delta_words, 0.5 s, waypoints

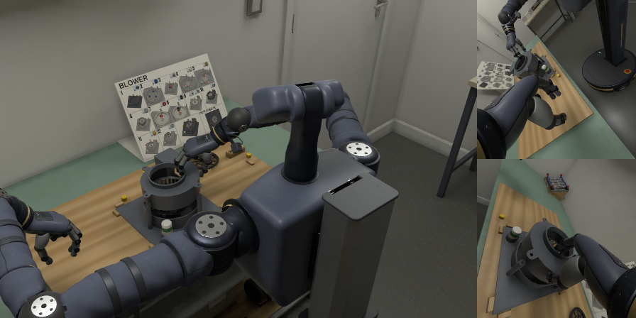R -121 894 1216, -21 98 4, -96 -20 -19, 41, tips 14 19 124, 23 74 125, 7 75 126, -10 43 56, -22 41 51. L -402 864 841, 0 100 0, -81 0 -59, 40, tips 15 -19 124, 24 -74 125, 6 -75 125, -10 -41 66, -22 -39 60. Base. Camera 1050, 1 57 82, 100 -2 0

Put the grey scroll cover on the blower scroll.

R right 2 down 12 away 2 tipnear 2 tipleft 2 close 14t503531491i499485497m499484495r500499500l501499500 L right 0t500500500i500500500m500500500r500500499l500500500 B500500500
